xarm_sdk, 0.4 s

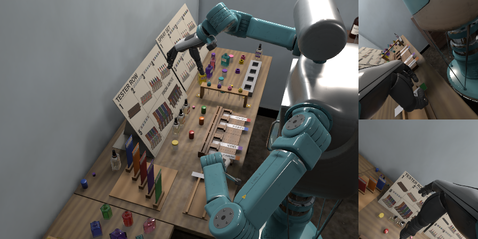R 482 14 380, 0 0 -100, 100 0 0, 96, tips 15 -12 123, 21 106 124, 4 106 125. L 287 156 28, 0 0 -100, -3 100 0, 12, tips 18 -28 106, 17 -66 108, 6 -43 74. Base. Camera 148 934 1030, 27 -69 -67, -93 -36 0
right.set_servo_cartesian([482.1, 14.2, 379.5, -180.0, 0.0, 90.0])
right.set_gripper_position(850)
right.move_thumb(15.0, -11.9, 123.1)
right.move_index(21.2, 105.6, 124.3)
right.move_middle(4.0, 106.1, 125.3)
left.set_servo_cartesian([286.5, 155.8, 28.2, -179.9, -0.1, -178.4])
left.set_gripper_position(104)
left.move_thumb(17.9, -27.9, 105.8)
left.move_index(17.4, -65.9, 107.7)
left.move_middle(6.2, -43.3, 74.3)
base.move(0.0, 0.0, 0.0)

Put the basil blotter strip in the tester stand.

left.set_servo_cartesian([287.7, 153.3, 10.4, -179.9, -0.1, -177.4])
left.set_gripper_position(100)
left.move_thumb(17.9, -28.7, 105.8)
left.move_index(17.5, -66.2, 107.6)
left.move_middle(6.2, -43.0, 73.9)
